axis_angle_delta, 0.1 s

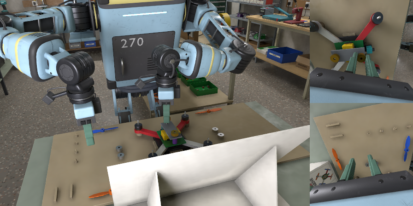R 498 -263 120, 0 0 -100, -100 -6 0, 36. L 420 -6 94, 0 0 -100, -95 30 0, 22. Base. Camera 1126 -220 525, -87 21 -45, 26 96 -4

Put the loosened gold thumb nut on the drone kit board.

right position: -0.1 1.1 -0.1
left position: 0.0 0.0 0.8; rotation: 0.20 0.12 -0.97 0.1; gripper: 1.3
base: 0.0 0.0 0.0
